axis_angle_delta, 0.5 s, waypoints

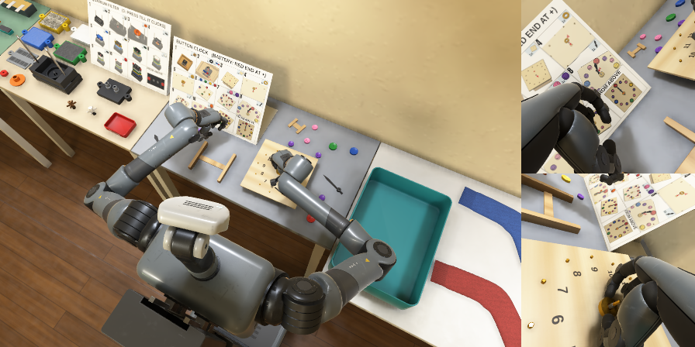R 524 53 44, -1 0 -100, 63 78 -1, 11, tips 15 27 108, 26 64 108, 6 44 67, -13 40 60. L 529 330 109, 0 0 -100, -96 27 0, 12, tips 17 -27 107, 26 -66 109, 6 -44 75, -13 -40 67. Base. Camera -41 -221 1283, 38 24 -89, 48 -88 -4

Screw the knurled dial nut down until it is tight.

right position: -0.2 -0.4 -0.2; rotation: 0.00 -0.01 -1.00 65.6; gripper: 0.0; thumb: 0.5 1.0 -0.4; index: -0.1 -0.9 -0.4; middle: 0.0 0.1 -0.3; ring: 0.0 0.2 -0.3
left position: 0.0 0.0 0.0; gripper: 1.2; thumb: 0.0 0.0 0.0; index: 0.0 0.0 0.0; middle: 0.0 0.0 0.0; ring: 0.0 0.1 0.0
base: 0.0 0.0 0.0
